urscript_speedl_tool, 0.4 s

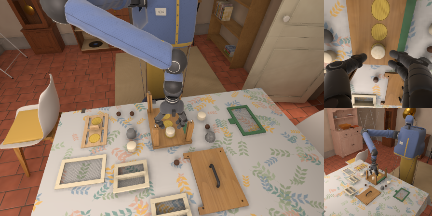R 44 683 522, 0 100 0, 99 0 17, 59, tips 0 -42 177, 15 40 178, -15 40 178. Base. Camera 785, 0 73 68, 100 0 0

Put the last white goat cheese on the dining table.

speedl(in_tool([-0.002, 0.000, 0.108, 0.02, 0.01, 0.01]), a=5)
rq_move(183)
set_thumb([0.000, 0.017, 0.000])
set_index([0.000, -0.017, 0.000])
set_middle([0.000, -0.016, 0.000])
set_base([0.000, 0.000, 0.000])
